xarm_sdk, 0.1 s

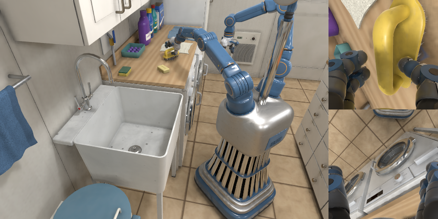R 397 -99 1041, 0 0 -100, 0 100 0, 115, tips 0 -72 116, 15 70 117, -15 70 117. L 783 99 985, 66 8 -75, -73 -14 -67, 42, tips 0 33 116, 15 -32 118, -15 -32 118. Camera -598 1019 1650, 68 -42 -61, -53 -85 -1
right.set_servo_cartesian([397.3, -98.9, 1041.1, -180.0, 0.0, -180.0])
right.set_gripper_position(850)
right.move_thumb(0.0, -71.6, 115.7)
right.move_index(15.3, 70.5, 117.4)
right.move_middle(-15.3, 70.5, 117.4)
left.set_servo_cartesian([783.1, 99.3, 985.3, -138.2, -2.3, -80.9])
left.set_gripper_position(313)
left.move_thumb(0.0, 33.2, 115.9)
left.move_index(15.0, -31.5, 117.6)
left.move_middle(-15.0, -31.7, 117.7)

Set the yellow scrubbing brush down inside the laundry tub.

right.set_servo_cartesian([397.3, -98.9, 1041.0, -180.0, 0.0, -180.0])
left.set_servo_cartesian([784.4, 98.8, 983.7, -138.1, -2.3, -81.0])
left.set_gripper_position(311)
left.move_thumb(0.0, 32.8, 115.9)
left.move_index(14.9, -31.5, 117.5)
left.move_middle(-15.0, -31.1, 117.5)
